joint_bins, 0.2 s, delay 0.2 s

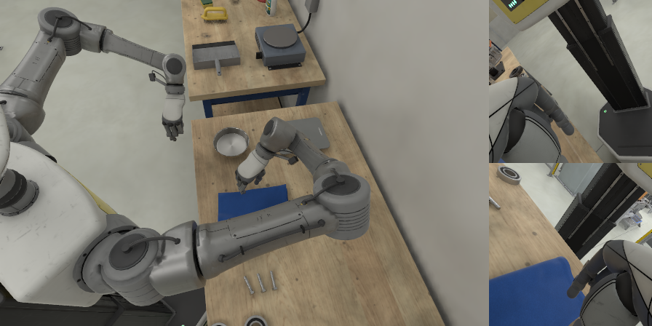R joints 82 59 -104 93 -50 78 52, 469 -217 993, -3 0 -100, -95 32 3, 26, tips 14 22 134, 16 79 135, 7 48 80, -11 43 72. L joints 85 55 -98 96 -44 72 71, 472 121 1049, -3 -3 -100, 86 50 -4, 25, tips 14 -22 134, 17 -79 136, 7 -47 80, -11 -43 71. Torso joints 814. Camera 140 -428 1807, 42 30 -86, 58 -82 0

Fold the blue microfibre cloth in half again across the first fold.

122 137 127 148 126 101 155 63 128 128 128 128 128 128 128 128 128 128 128 128 128 128 128 128 128 128 128 62 128 128 128 128 128 128 128 128 128 128 128 128 128
